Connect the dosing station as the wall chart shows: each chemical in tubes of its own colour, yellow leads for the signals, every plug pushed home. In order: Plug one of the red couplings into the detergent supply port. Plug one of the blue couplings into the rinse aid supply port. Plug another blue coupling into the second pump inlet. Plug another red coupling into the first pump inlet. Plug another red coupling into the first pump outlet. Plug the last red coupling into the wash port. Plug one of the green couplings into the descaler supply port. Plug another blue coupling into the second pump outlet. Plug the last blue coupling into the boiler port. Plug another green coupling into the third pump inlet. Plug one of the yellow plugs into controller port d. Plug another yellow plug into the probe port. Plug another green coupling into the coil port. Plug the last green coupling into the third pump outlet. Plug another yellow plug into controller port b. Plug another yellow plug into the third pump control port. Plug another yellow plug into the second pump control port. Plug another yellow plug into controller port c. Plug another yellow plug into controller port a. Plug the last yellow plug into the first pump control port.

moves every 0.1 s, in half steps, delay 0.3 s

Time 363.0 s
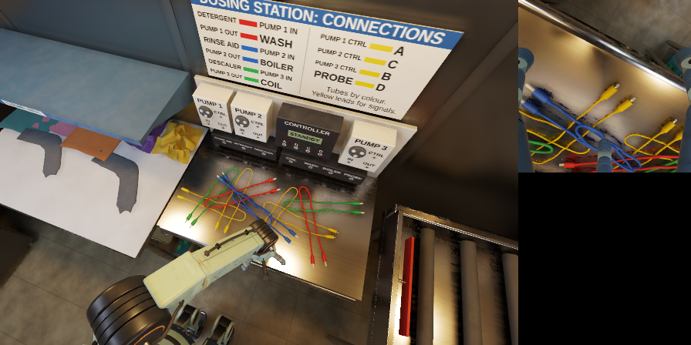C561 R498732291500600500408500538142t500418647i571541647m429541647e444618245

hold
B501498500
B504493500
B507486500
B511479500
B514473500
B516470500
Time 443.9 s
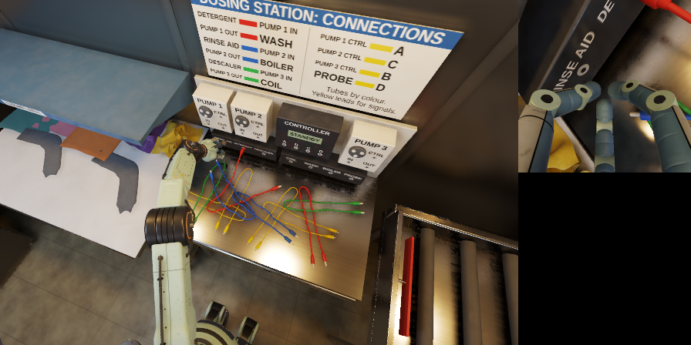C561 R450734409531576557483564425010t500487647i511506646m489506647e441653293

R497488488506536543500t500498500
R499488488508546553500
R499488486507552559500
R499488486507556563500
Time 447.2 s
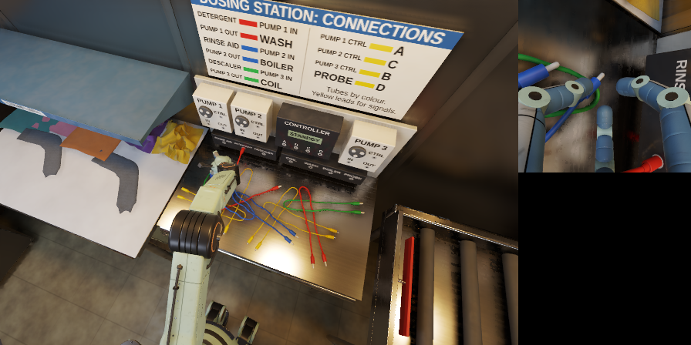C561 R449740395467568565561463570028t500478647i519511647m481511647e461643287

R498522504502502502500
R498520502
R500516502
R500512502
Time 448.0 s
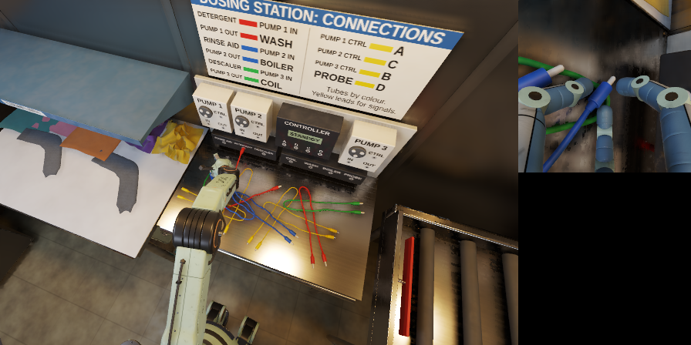C561 R448748397467567567563463569028t500478647i519511647m481511647e461648290

Rm499499500
Rt500505500i496498500m503497500
R500504500m504497500
R500506498t500505500i496497500
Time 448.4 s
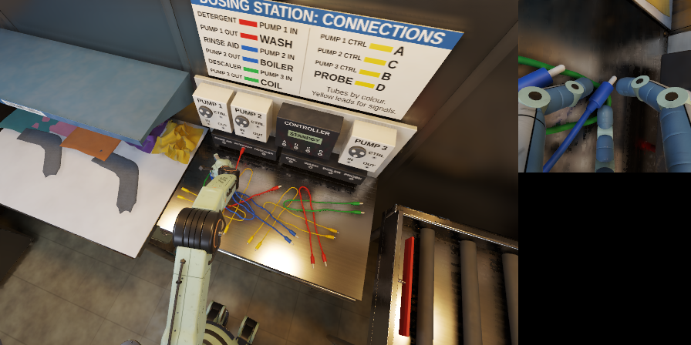C561 R448748397467567567563463569028t500478647i519511647m481511646e461648290

Rt500505500i496497500m504497500
Ri496497500m503497500
R498502500t500504498i495497498m504496498
Rt500511495i487493493m513491493
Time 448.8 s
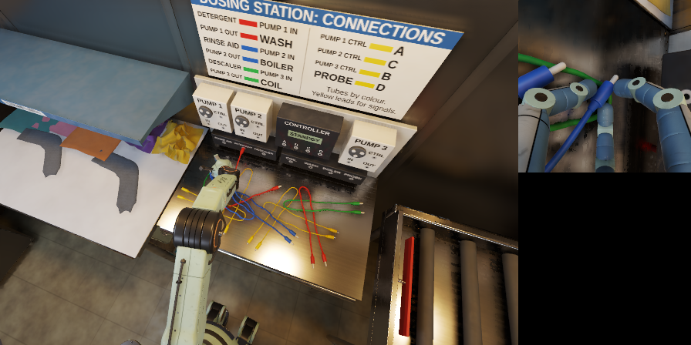C561 R448748397467567567563463568020t500483647i516509647m485510646e461649290

Rt500516492i482490489m519487488
Rt500516492i483491489
Rt500511495i490494494m513490492
Rt500509495i491495495m511491493
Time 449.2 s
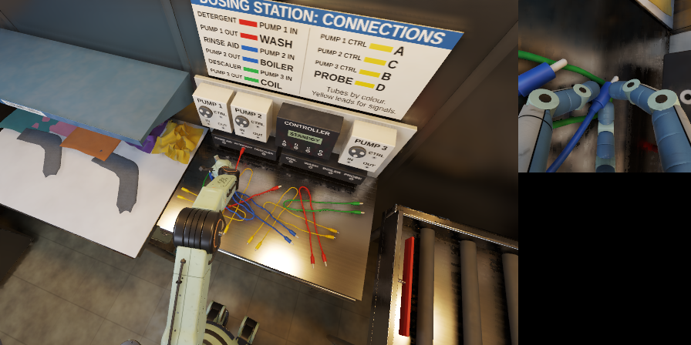C561 R448748396467567567563463568012t500486646i511506645m488509646e461649290

Rt500509496i492496496m511491494
Rt500509496m510492494
hold
R500500500i493496496
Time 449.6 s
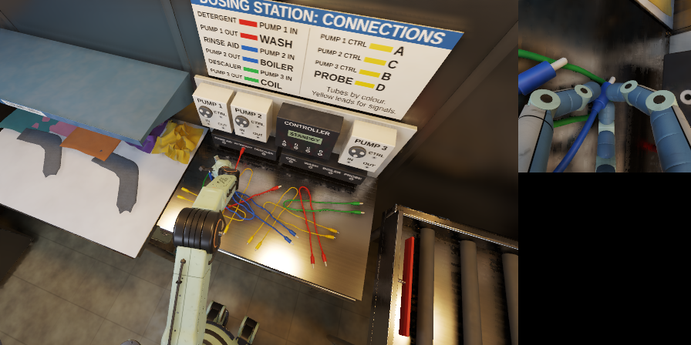C561 R448748396467567567563463568010t500487646i509505645m489509646e461649290

R500494500t500508496m509492494
R500488500i494497497m509492495
R500482500m508492495
R498480504
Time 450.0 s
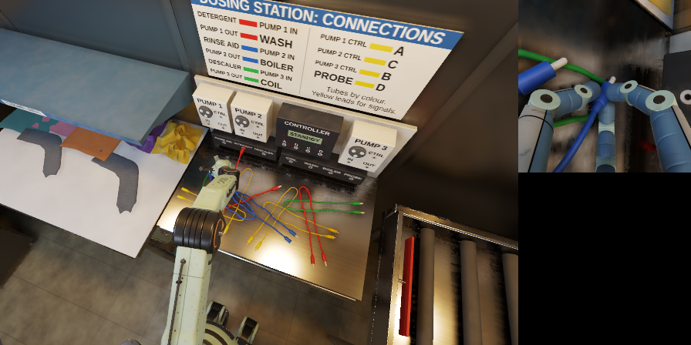C561 R448748396467567567563463568010t500487646i509505645m488509646e461649290

R495480508t500507497i495497497
R495480510m508493495
R495484512
R495490510
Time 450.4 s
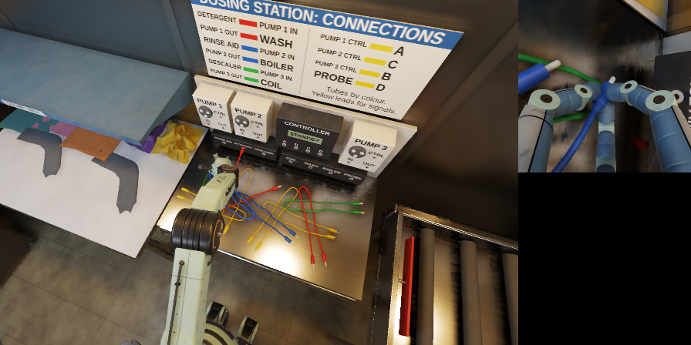C561 R447745397467567567563463568010t500487646i509505645m488509646e460647289

R496496504i496498498m508493496
hold
Rm507493496
Ri496499498
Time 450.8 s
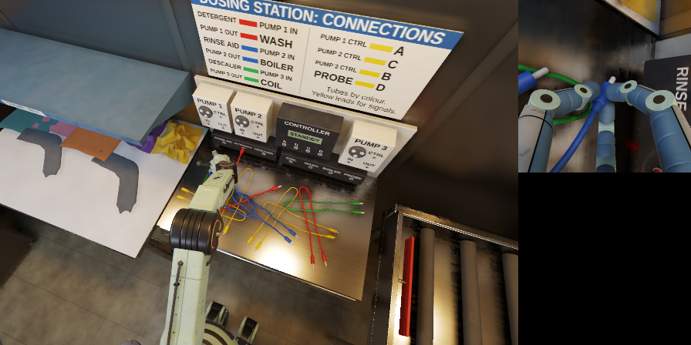C561 R446742399467567567563463569010t500486647i509505644m488509646e460646289

hold
Rt500506497i497499499
hold
hold
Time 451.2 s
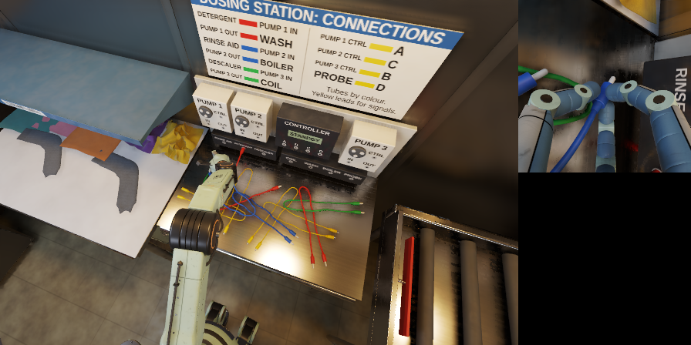C561 R446741399467567567563463568010t500486647i509505645m488509647e459646289

hold
hold
hold
hold
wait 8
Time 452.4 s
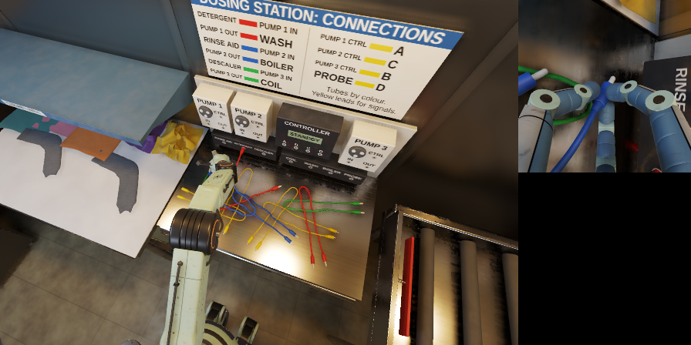C561 R446741399467567567563463568010t500486647i509505645m488509647e459646289

hold
hold
hold
hold
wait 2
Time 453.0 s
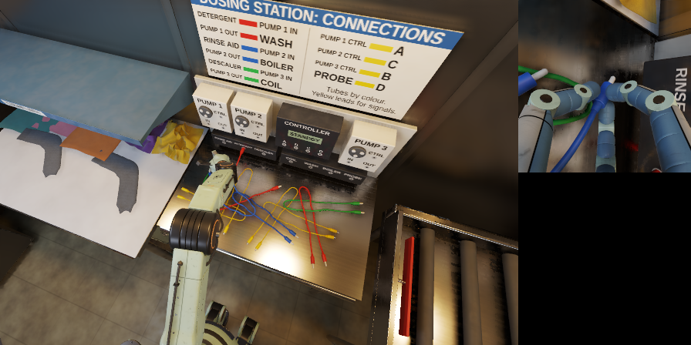C561 R446741399467567567563463568010t500486647i509505645m488509647e459646289

hold
R500496502500506496500t500508496i495498497m509491494
R498492502499512494500t500515492i487493492m518487488
R496488502499518492500t500522487i478488484m526482479
R498486504499522490500t500523486m527481478
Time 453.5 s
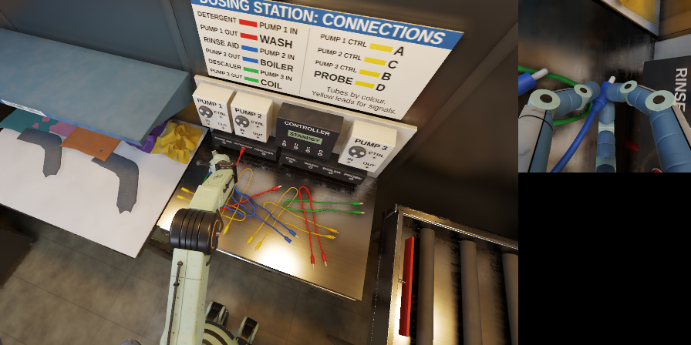C561 R446741399468567567563463568010t500486647i509505645m488509647e459646289

R497486506501526490500t500524485i477487482m528480476
R499488506501530490500t500522487i479488484m526481479
R500490504501530488500t500523486i478488483m527480477
R497488508505526490500t500526483i475486479m530478473
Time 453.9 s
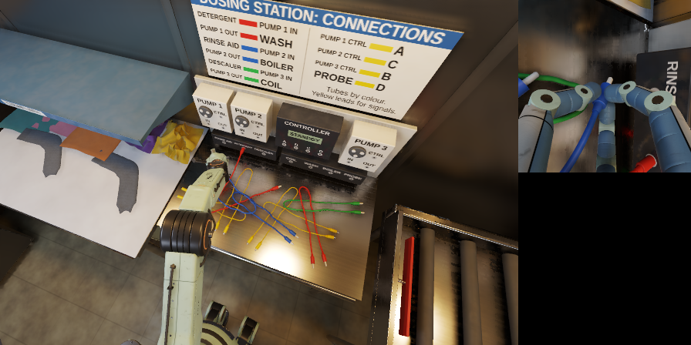C561 R446739400482569570570459559008t500487646i508504644m489509646e456643287

R499492508507526491500t500530479i470484473m533475467
R503496506509528491500t500528481i472486476m531475470
R501496508511530491500i476488479m525480475
R501498510513530489500t500526482i475488477m525480474
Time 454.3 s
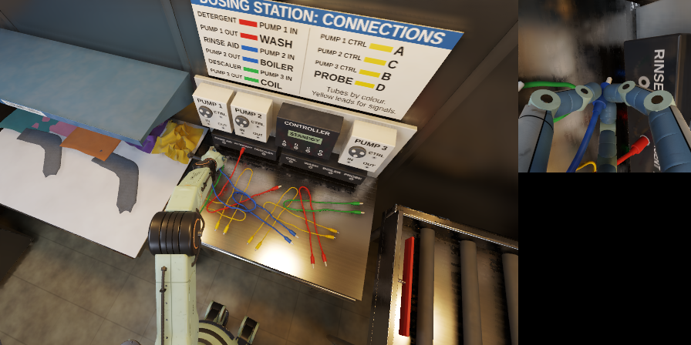C561 R447736402502568573577453542002t500489645i505501642m493509644e450641286

R503500512515530489500t500500502i504505506m495497504
R503502512517526491500m496497504
R501502512519522494500t500501502m497496503
R499502512516518495500t500505500i500501503m503496500
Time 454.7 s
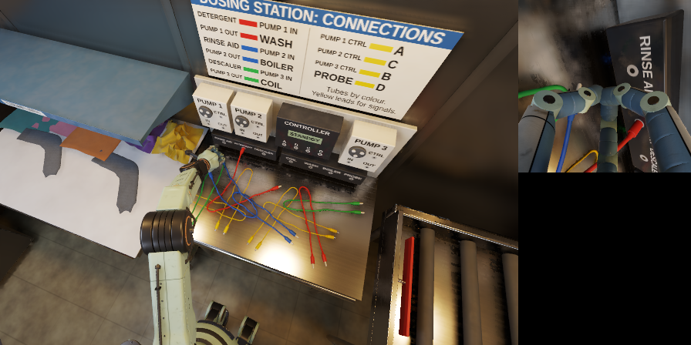C561 R448736404523561576580444520000t500491644i503500640m498507643e444643288

R501502512514514495500t500505500i497499501m504497500
R501504512510510497500t500505498i495497498m506496497
R501502510506506499500t500518490i479488485m522487484
R502500504502502498500t500529480i467481469m534480468
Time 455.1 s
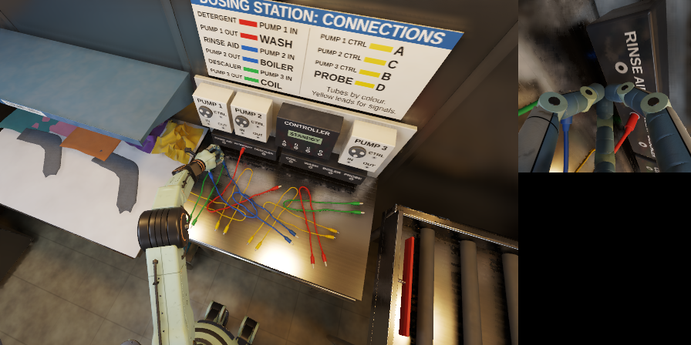C561 R449736406537550578580439501001t500492647i507504647m493504647e439649291

Rt500532475i464479462m538478461
Rt500531476
hold
R502502500498498500500t500527479i467481467m534480466
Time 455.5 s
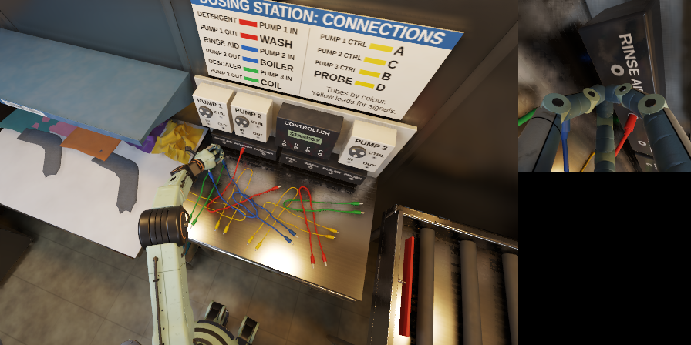C561 R449736408541546579579438495000t500495646i505503646m495503647e437652293

R504502498492496501500t500513490i482489484m519488483
R504502494488492505500t500492498i504502497m496501496
R505502492483488507500t500484501i514508501m486508500
R505504490481484506500i513508502
R507506491479480508500t500490502
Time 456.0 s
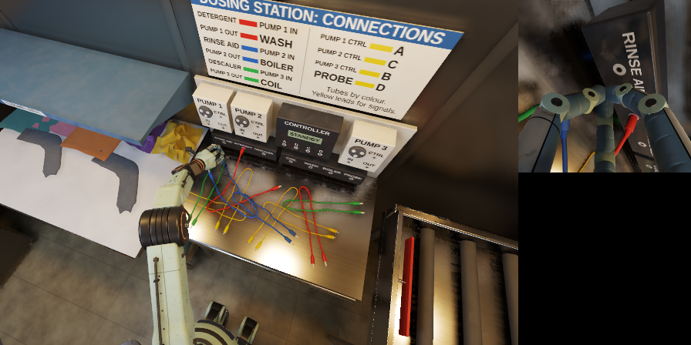C561 R450736408539550578579439500000t500494646i505503646m495503646e438651292

R509508489481474510500
R509506489485470511500
R511506487489470511500
R511508487493470511500
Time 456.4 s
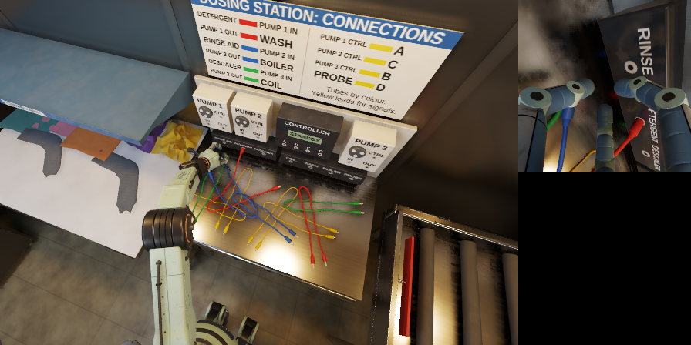C561 R450738405525562574581445519026t500479647i518510647m482511646e442647290

R509510485495470514500
R509510485497468514500
R509510485501468514500
R509510485503472512500
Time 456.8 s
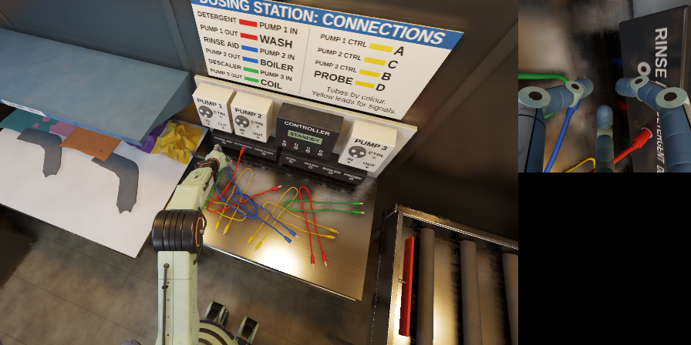C561 R452739403504568573579453540028t500478647i519511647m481511647e450644288

R509510487505474512500
R507508491507478511500
R507506493507484509500
R504504494505490506500
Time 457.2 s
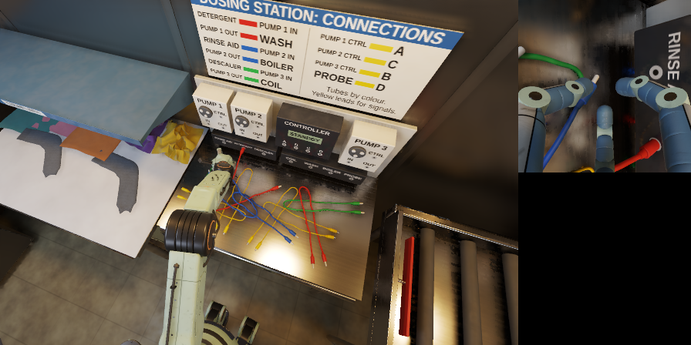C561 R453741400481567571572460557028t500478647i519511647m481511647e458644287

R504504498506494504500
hold
hold
hold
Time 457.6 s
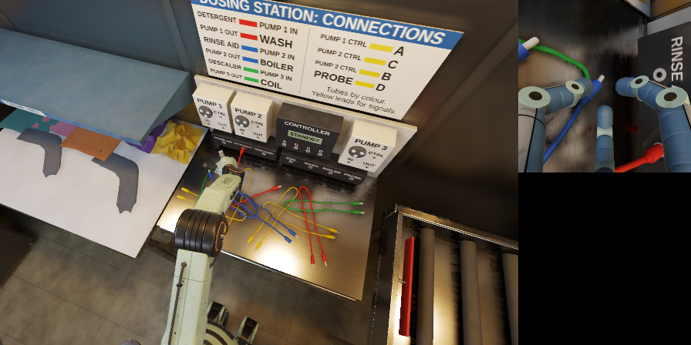C561 R454742398469562572567461563028t500478647i519511647m481511647e462646288

R500506502
R498512504
R498516504
R498518504500502500500m500499500
R498518504
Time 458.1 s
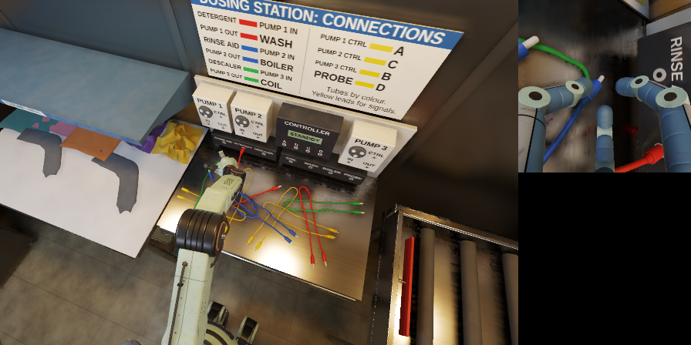C561 R454743398469561573567461563028t500478647i519511647m481511647e463647288

R498518504500502500500
R498514504
R498510502500502500500m499500500
hold
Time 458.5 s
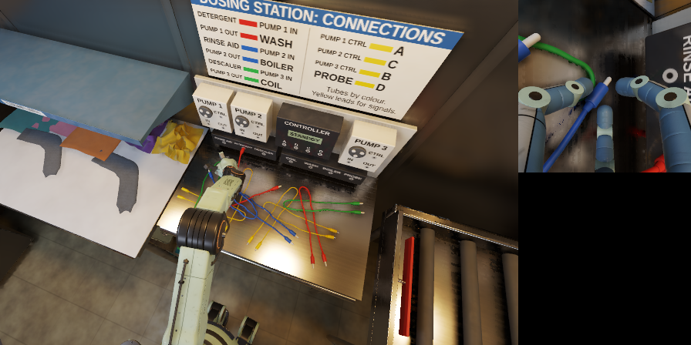C561 R454746399469561573568460562028t500478647i519511647m481511647e463649290

hold
hold
hold
R502504500t500504500i495497500m504497500
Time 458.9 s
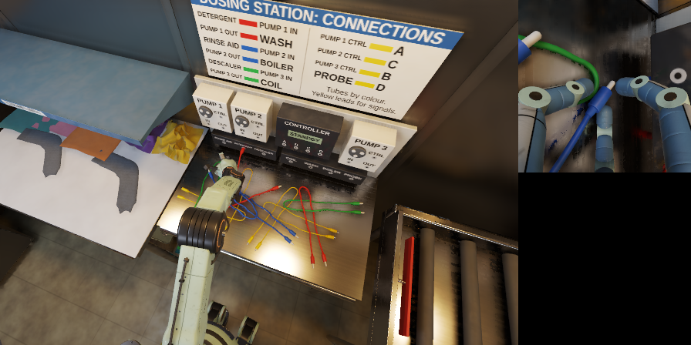C561 R453748400470562573569460561027t500479646i519511647m481511647e462650291

hold
R502506502t500504500i495497500m504497500
Rt500504501i496497500m500499500
R502504500t500502499i496498498m504497498
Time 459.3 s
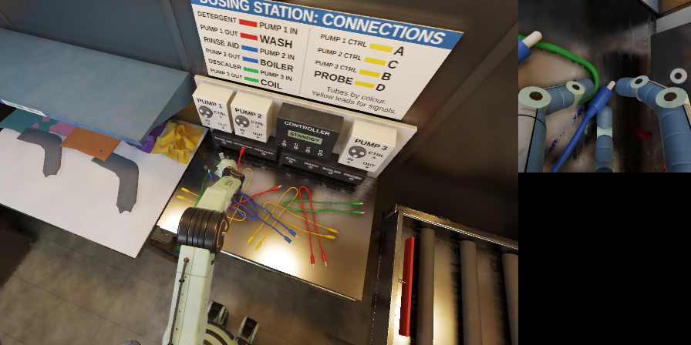C561 R453748399470562573569461561026t500480646i518511647m481511647e462650291

R502506500t500509496i488493494m512492494
Rt500514493i482490489m520488489
Rt500515492i482490488m520487488
hold
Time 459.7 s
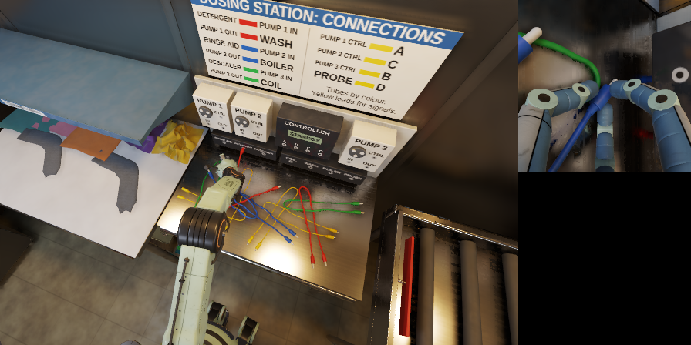C561 R453749400470561573569461561016t500484647i512507647m485510647e463651291

Ri485492490
hold
hold
R498498502
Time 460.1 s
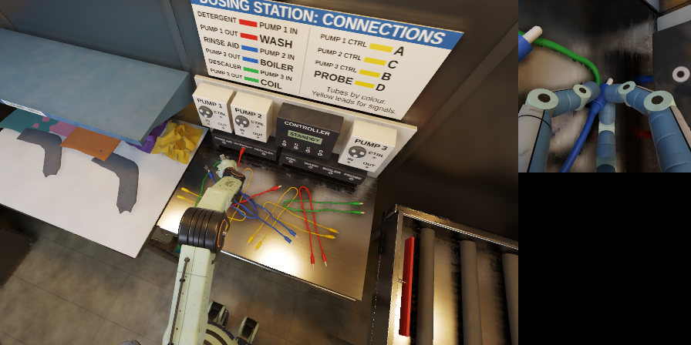C561 R454749400470561573569460561008t500486646i508504644m490509645e463651291

R498490502
R498486504
R496482504t500510496i491496495m511491494
R494480505
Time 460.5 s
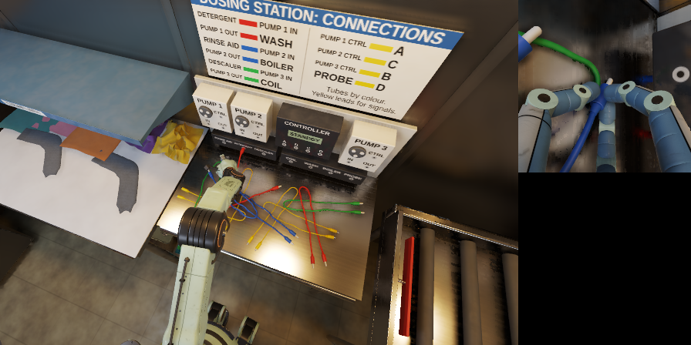C561 R453749400470561573569460561008t500486645i508503644m490509645e463651291

R494478505m511490493
R496480506t500510495
R498482504i492496495m510491493
R500488502t500509496i493497496m509491494
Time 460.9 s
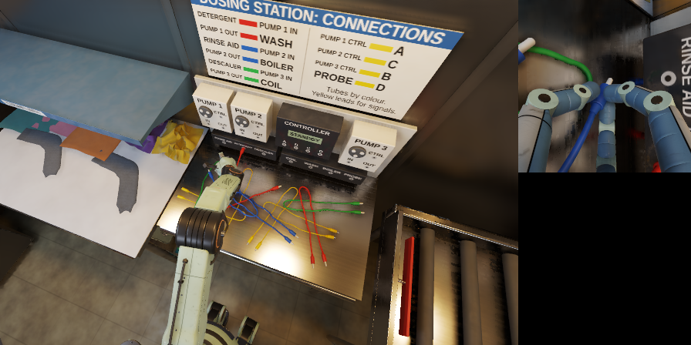C561 R453745401470562573569460561008t500486646i507503644m490509646e462649290

Rt500508496m509492494
hold
Ri494497497m508492495
hold
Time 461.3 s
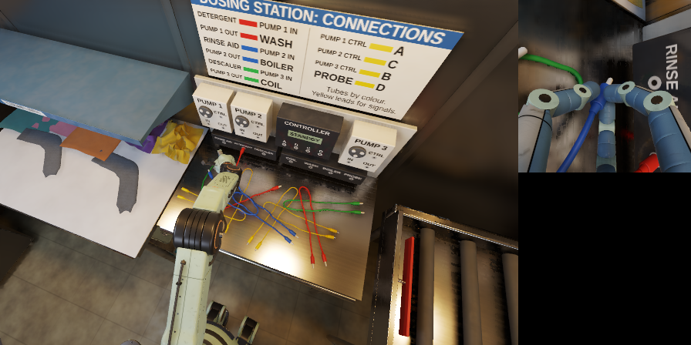C561 R452742401470562573569460561008t500486646i507503644m490509646e461647289

Rt500508496
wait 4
Ri495498497m507492495
hold
hold
Rm508492495
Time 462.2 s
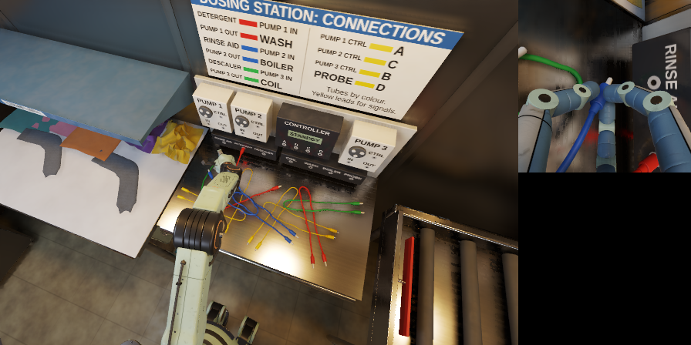C561 R452741401470562573569461561008t500485646i507503644m490509646e461647289

hold
hold
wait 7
Rm509491494
hold
